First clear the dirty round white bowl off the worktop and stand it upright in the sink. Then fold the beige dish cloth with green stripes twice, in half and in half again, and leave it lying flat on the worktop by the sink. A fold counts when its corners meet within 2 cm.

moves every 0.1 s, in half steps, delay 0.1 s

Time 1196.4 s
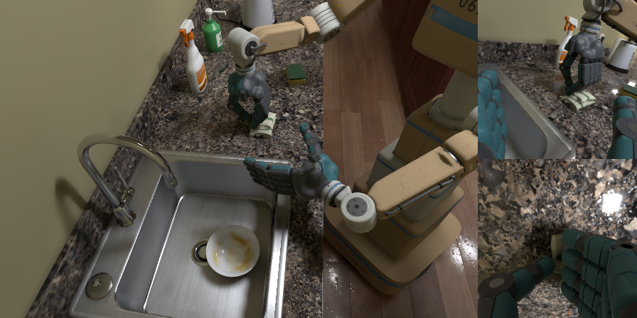C551 R494685452506600499598494483006t500485677i543517682m514517682r486517682l457517682e560632500 L515665391442511581578477558156t500597680i543407683m514407683r486407683l457407683e624622364

R499500499496500463500i500497500m500497500r500497500l500497500
R500500500494500468500t500502500
R503498500495500473500
R504498501496500480500t500500501i500498500m500498500r500498500l500498500
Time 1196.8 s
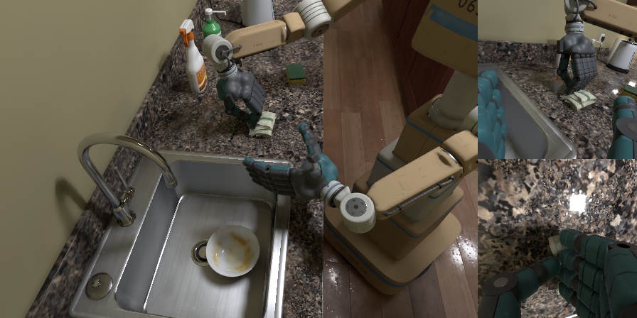C551 R493686452532595495593467484000t500491675i543513682m514513682r486513682l457513682e550622491 L515666391442511581578477558156t500597680i543407683m514407683r486407683l457407683e624622364

R507496501498500487500t500502500
R510494501500500492500t500503499i500497499m500497499r500497499l500497499
R508492500500500494500
R507494501500500497500t500503500
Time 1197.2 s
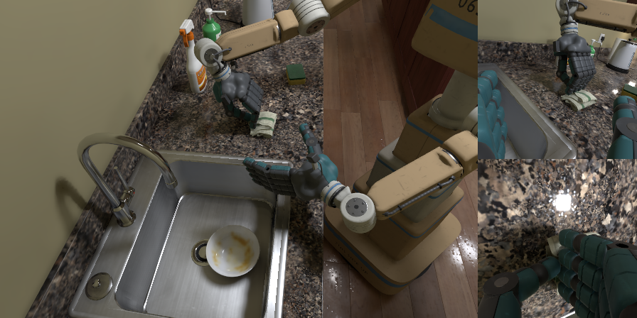C551 R494686452542590493589457485000t500491676i543512682m514512682r486512682l457512682e545616486 L515666391442511581578477558156t500597680i543407683m514407683r486407683l457407683e625623364

Rt500502500i500498500m500498500r500498500l500498500
hold
Rt500504499i500497500m500497500r500497500l500497500
Rt500510496i500494498m500494498r500494498l500494498
Rt500511495i500494498m500493498r500494498l500494498
Rt500511495i500494498r500494498l500494498
Rt500511495i500494498r500494498l500494498
Ri500494498m500494498r500494498l500494498
hold
